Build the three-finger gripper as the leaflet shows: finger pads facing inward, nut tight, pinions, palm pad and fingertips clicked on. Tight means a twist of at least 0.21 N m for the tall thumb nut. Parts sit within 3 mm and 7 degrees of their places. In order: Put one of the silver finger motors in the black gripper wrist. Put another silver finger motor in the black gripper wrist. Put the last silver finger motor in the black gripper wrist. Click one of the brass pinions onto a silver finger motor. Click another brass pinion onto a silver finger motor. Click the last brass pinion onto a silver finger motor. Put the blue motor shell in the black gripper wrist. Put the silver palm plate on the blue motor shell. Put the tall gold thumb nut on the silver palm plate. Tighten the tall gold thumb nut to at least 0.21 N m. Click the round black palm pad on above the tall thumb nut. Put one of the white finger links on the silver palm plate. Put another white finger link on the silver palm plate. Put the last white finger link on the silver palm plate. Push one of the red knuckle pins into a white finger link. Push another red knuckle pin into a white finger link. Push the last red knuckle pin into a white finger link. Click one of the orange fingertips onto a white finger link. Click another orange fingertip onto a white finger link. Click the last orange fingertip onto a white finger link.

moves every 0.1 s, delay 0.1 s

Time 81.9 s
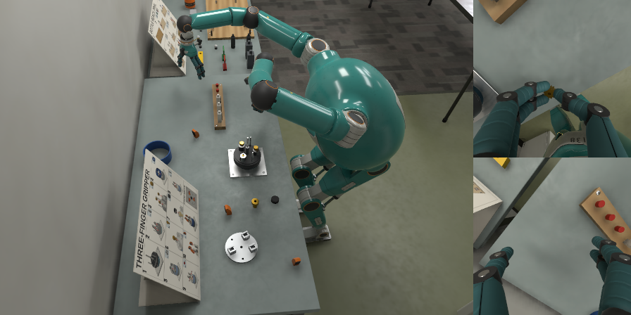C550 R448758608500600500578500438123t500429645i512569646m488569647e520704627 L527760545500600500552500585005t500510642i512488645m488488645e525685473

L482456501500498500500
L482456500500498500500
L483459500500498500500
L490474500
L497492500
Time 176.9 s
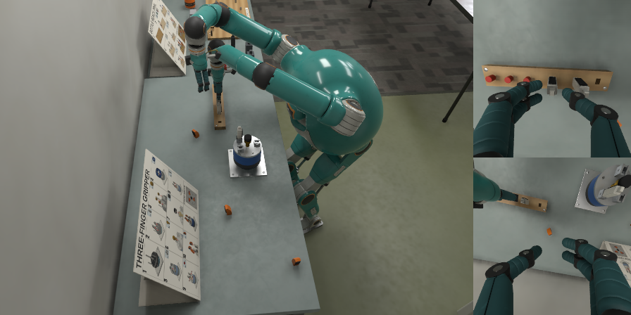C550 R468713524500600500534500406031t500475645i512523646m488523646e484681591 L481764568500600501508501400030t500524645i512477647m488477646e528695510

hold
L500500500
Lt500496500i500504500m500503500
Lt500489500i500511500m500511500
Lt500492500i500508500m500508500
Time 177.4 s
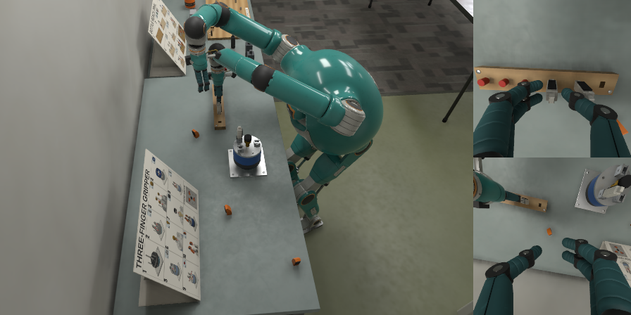C550 R468713524500600500534500406031t500475645i512523646m488523646e484681591 L481767568500600501508501400028t500523645i512478647m488478646e527697510

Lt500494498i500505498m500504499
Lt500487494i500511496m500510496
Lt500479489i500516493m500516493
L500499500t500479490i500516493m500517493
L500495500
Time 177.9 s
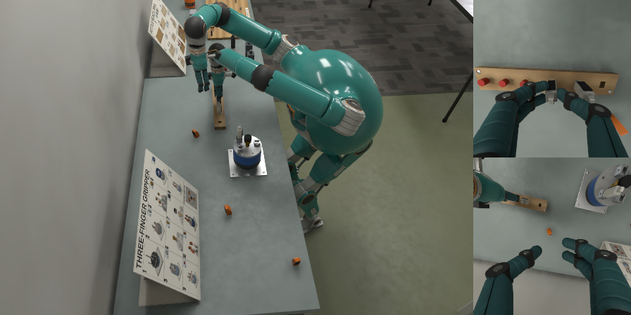C550 R468713524500600500534500406031t500475645i512523646m488523646e484681591 L481767568500600501508501400011t500514644i512487645m488485645e527697510

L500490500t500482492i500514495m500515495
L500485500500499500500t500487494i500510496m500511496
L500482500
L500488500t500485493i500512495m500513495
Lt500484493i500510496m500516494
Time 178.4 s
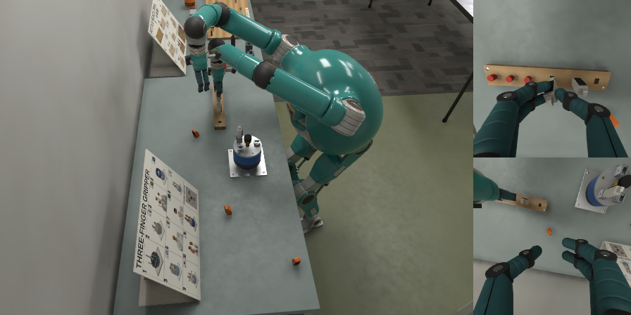C550 R468713524500600500534500406031t500475645i512523646m488523646e484681591 L481760568500600501509501400007t500512643i512492644m488485646e528694510

R500500500 Lt500483492m500519492
Lt500485492i500505498
Lt500485493i500505499
Le503495504
Lt500486494m500518493
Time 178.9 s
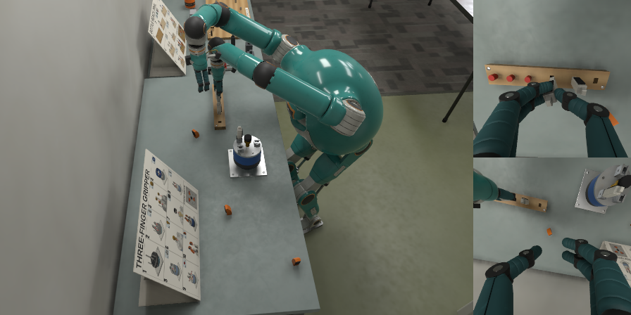C550 R468713524500600500534500406031t500475645i512523646m488523646e484681591 L482760568500600501509501400005t500511643i512493644m488484646e528694510

L500499499t500487495i500504499e504493506
L500488498t500488495i500503499m500517493e504491502
L502473498499502500500t500489495i500502499m500516494
L511469489499507500500t500490495i500501499m500514494
L523474478499513500500t500491496
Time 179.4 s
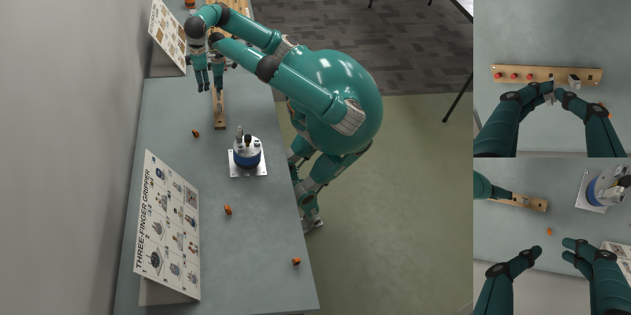C550 R468713524500600500534500406031t500475645i512523646m488523646e484681591 L482755568500600500507500400006t500512644i512493644m488484646e531689512

L533479469499518499500e505467455
L538486465498521499500i500501500e501479449
L537489463497525499500e498492445
L535489461497530499500e497501446
L529489462497534500500e500503451
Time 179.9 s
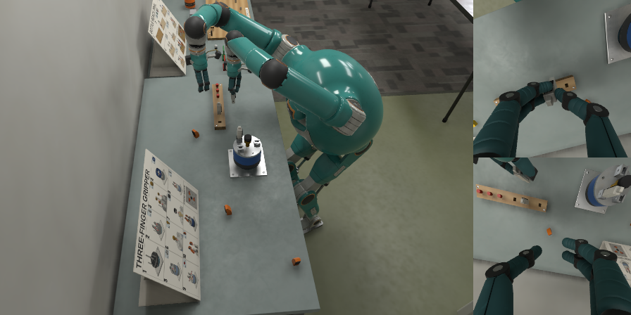C550 R468713524500600500534500406031t500475645i512523646m488523646e484681591 L501744550499600497467497406006t500512644i512492644m488484646e533676488

L522490465497536500500
L516491467497537500500
L512492469497537501500
L509493471497537501500
L507493473498537502500t500492496i500501500
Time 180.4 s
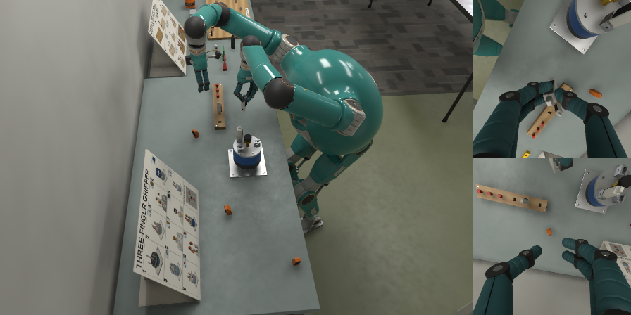C550 R468713524500600500534500406031t500475645i512523646m488523646e484681591 L511738531493600495415491448006t500512644i512493644m488484646e535677465

L506493474498537502500t500492497
L506493473498537502500i500501500
L506493473499537502500i500499500
L505493473500537502500t500490496i500501500m500515494e515510465
L505493473500537503500
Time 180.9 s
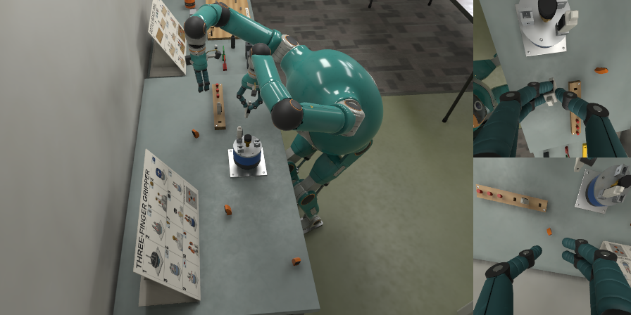C550 R468713524500600500534500406031t500475645i512523646m488523646e484681591 L514735517485599500402485515006t500512644i512493644m488485646e540681447

L506493474501537503500
L505493474501536502500
L505493473501536502500
L505493473502537502500t500491497i500499500m500514495e524514471
L505493473502537502500t500492497e525512474
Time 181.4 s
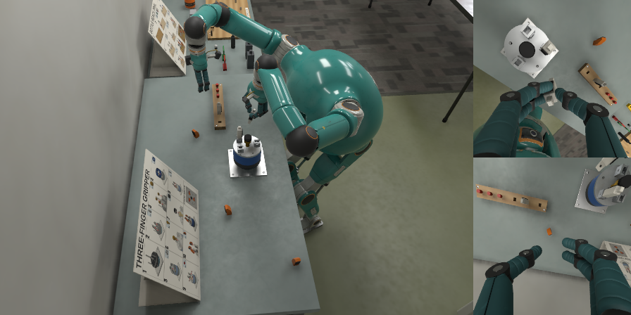C550 R468713524500600500534500406031t500475645i512523646m488523646e484681591 L517731503484598512430480569006t500512644i512493645m488485646e550690428

L505492474502536501500m500513495e522512478
L504493474502536501500m500512496
L503494474503537501500
L504497474503536500500t500493497i500499501m500513495
L504511477502531500500m500514495
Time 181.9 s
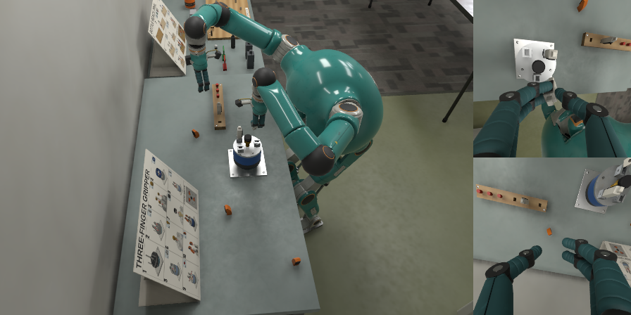C550 R468713524500600500534500406031t500475645i512523646m488523646e484681591 L520727488495597526497474597007t500512645i512492644m488484646e561698416

L503527482502525500500m500513495
L502523490501515500500t500494497m500512495
L501510497t500494498m500511496
L500501500i500499500m500512495
L500500500500500500500
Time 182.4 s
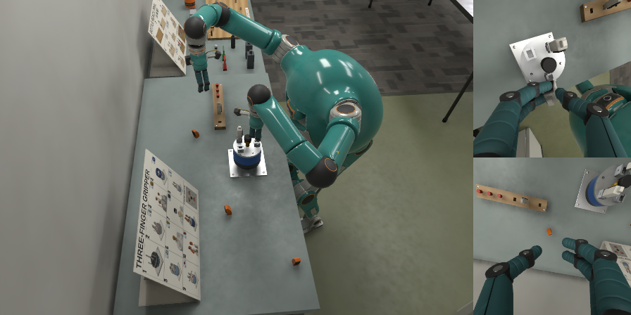C550 R468713524500600500534500406031t500475645i512523646m488523646e484681591 L521735481503596528526472592007t500513645i512492645m488485646e564706412

hold
R501501499
R506515498500499500500 L500503500504500502500
R513532497 L500506499508500504500
R517541496500498500500 L500506497507500503500
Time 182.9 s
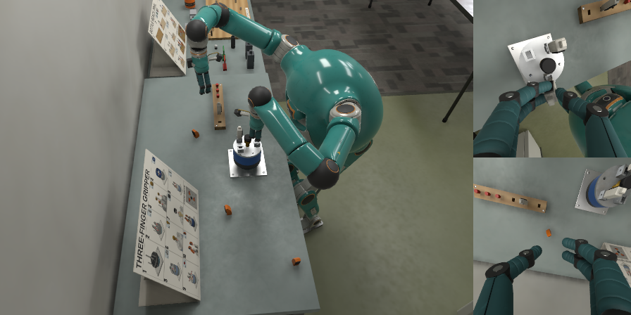C550 R469718523500600500534500406031t500475645i512523646m488523646e484682592 L521736481502595532527469591008t500513645i512491645m488485646e565707411

R518543495 L500505497
R518542496500499500500e494513504 L500503500495500500500
R518542496500498499500e495512502 L500500505489500500500
R518542496e494513500 L500499507487500499500e480486514
R517542495499498500500e494515498 L499499507488500499500
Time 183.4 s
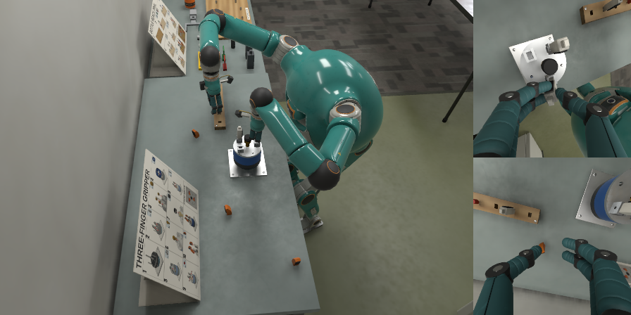C550 R478739521500600501537501407031t500475645i512523646m488523646e480690594 L521738481500596529527472592008t500513645i512491645m488485646e566708411

R512528496 L499500507489500499500
R505511499 L500500507489500499500
L500500507489500499500
L499501507490500500500
L499502506492500500500
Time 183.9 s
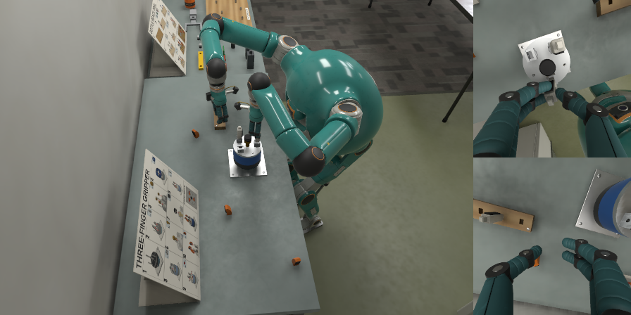C550 R483751519499600500539500408031t500475645i512523646m488523646e478694593 L521738485502600506527493596008t500513645i512491645m488485646e555702419

L500503505494500500500e492490510
L500503503496500500500e496492506
L500501501e498497503
hold
hold
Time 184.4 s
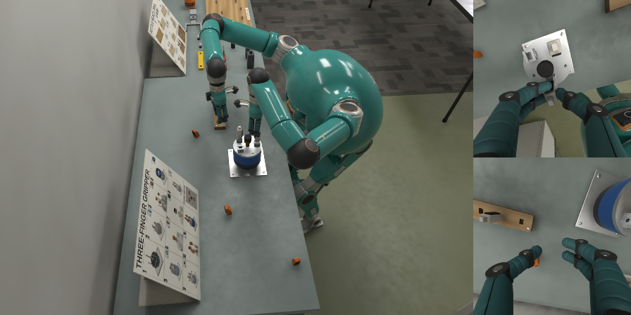C550 R483751519500600500539500408031t500475645i512523646m488523646e478694593 L521739487502600498527501596008t500513645i512491645m488485646e551698423

L500505500
L500510500
L500510500
L500507500
hold
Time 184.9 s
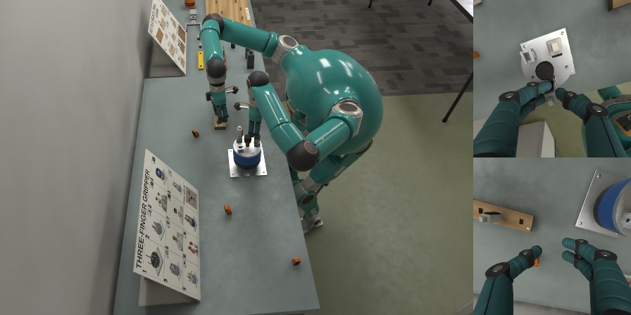C550 R483751519500600500539500408031t500475645i512523646m488523646e478694593 L521742487502600498527501596008t500513645i512491645m488485646e551700423

hold
L500502500500500499500t500496498m500506498
Lt500499500m500501500
Lt500502500i500498500m500499500
Lt500503500i500497500m500498500
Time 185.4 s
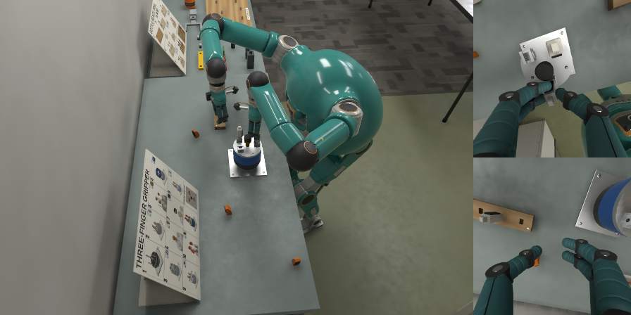C550 R483751519500600500539500408031t500475645i512523646m488523646e478694593 L521742487503600498527501596009t500514645i512491645m488484646e550700423

Lt500504500i500496500m500497500
Lt500506500i500493501m500495500
Li500493501
Li500494501m500499500
Li500494501
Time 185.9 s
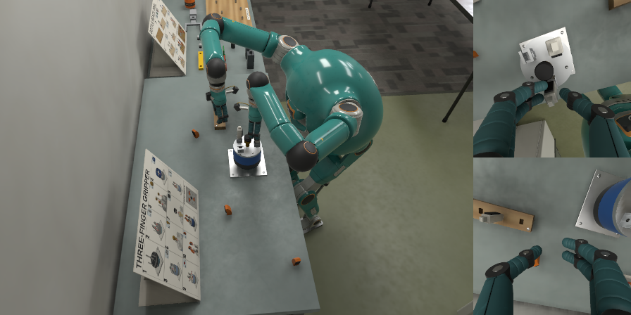C550 R483751519500600500539500408031t500475645i512523646m488523646e478694593 L521743487503600498527501596022t500521645i512484645m488479646e550700423

Li500494501
L500493500t500499499i500500501m500499500
L500480500t500495499i500504500m500502500e504487501
L500471497500499500500t500491497i500509498m500506498e509477502
R500500500 L500468491500497500500t500500501i500501500m500502501e514476500
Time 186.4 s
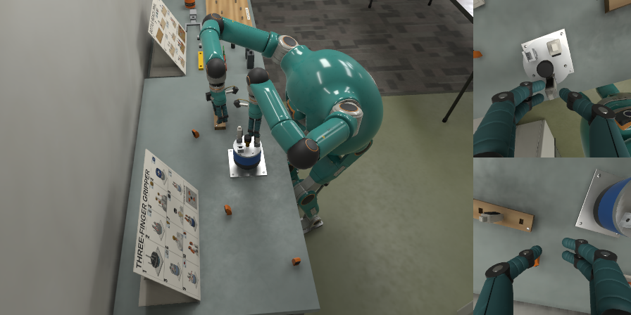C550 R483751519500600500539500408031t500475645i512523646m488523646e478694593 L521739487503600499527501596022t500520645i512481647m488480646e551698423

L500474479500494500500i500498501m500500501e519485493
L500487464500489500500i500496501
L500497453500486501500
L500503449500485501500
L500505449500484500500
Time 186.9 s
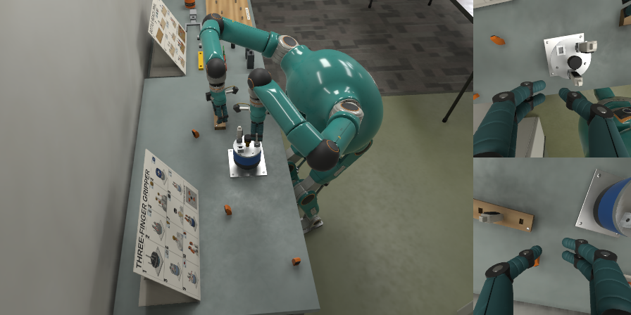C550 R483751519500600500539500408031t500475645i512523646m488523646e478694593 L521729469502600500509500600020t500519646i512482647m488482647e563693417

L500505450500484500500
L500505450500485501500
L500505449500485501500e530504490
L500505449499484500500
L500504449499484500500
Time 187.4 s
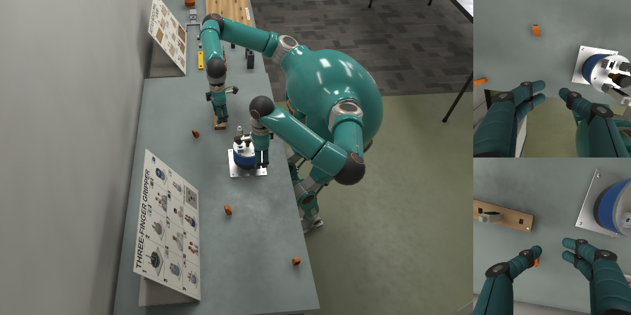C550 R483751519500600500539500408031t500475645i512523646m488523646e478694593 L521731441501600501479499598020t500519646i512481647m488482647e581697408

L500505450499484501500
L500505449499484501500
L500505449500485501500
L500505449500485501500
L500505449499484500500
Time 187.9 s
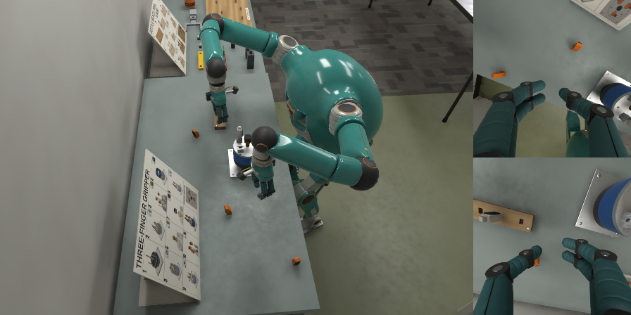C550 R483751519500600500539500408031t500475645i512523646m488523646e478694593 L522734413500600501451499587021t500519646i512481647m488482647e591700406

L500505449499484500500e501499500
L500504461499488500500e499500500
L500501482
L499501496
L499500501499500501500
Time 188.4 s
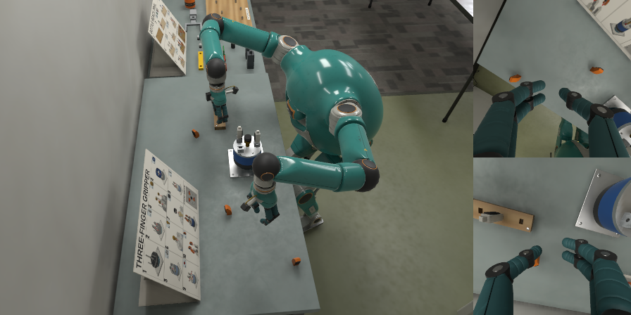C550 R483751519500600500539500408031t500475645i512523646m488523646e478694593 L522736394500600501435500576021t500519646i512481647m488482647e591701405

L500500501
hold
B500500495
B500500483
B500500466
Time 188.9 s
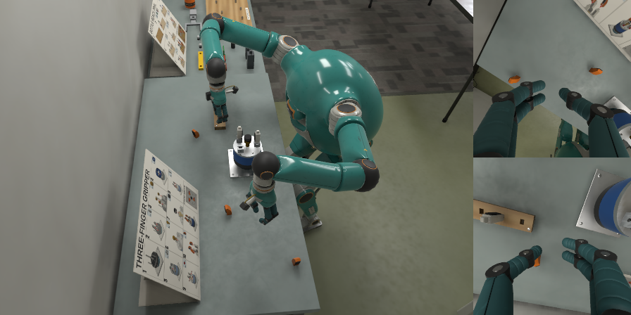C550 R483751520500600500538500407031t500475645i512523646m488523646e479694594 L520736395500600500435499576021t500519646i512481647m488482647e591701405

B500500450
B500501440
B500501437
B500500440
B500500449
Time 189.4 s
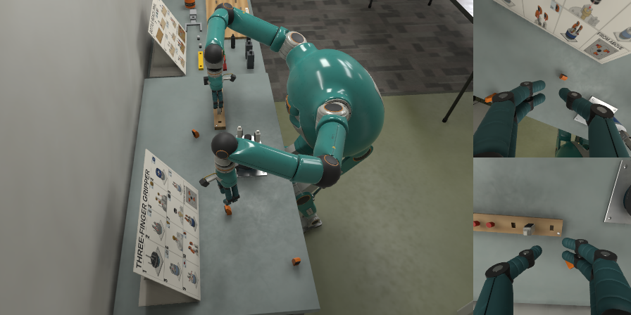C550 R480751544499600500518500402031t500475645i512523646m488523646e490694615 L491736414500600500452500588021t500519646i512481647m488482647e565701409

B500500463
B500500480
hold
hold
hold
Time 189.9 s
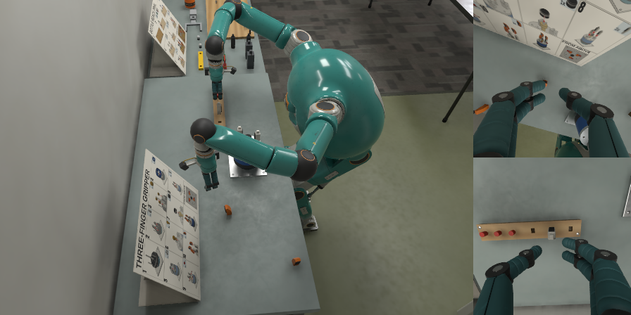C550 R480751556500600500509500400031t500475645i512523646m488523646e499694628 L479736425500600500461500592021t500519646i512481647m488482647e549701414

hold
R500502500
R502513501
R503525502
R502528502
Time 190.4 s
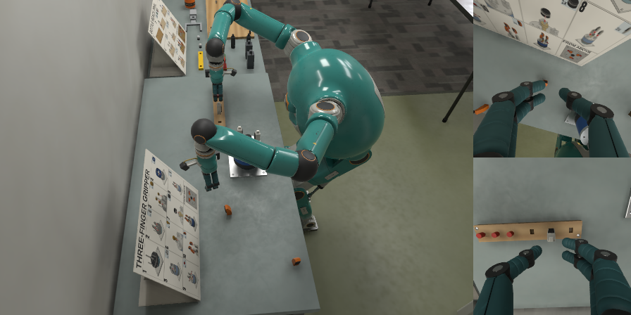C550 R481755556499600500509500400031t500475645i512523646m488523646e498695628 L480736425500600500461500592021t500519646i512481647m488482647e549701414

R502524501500500499500
R501521500
R500519500
R500512500
hold
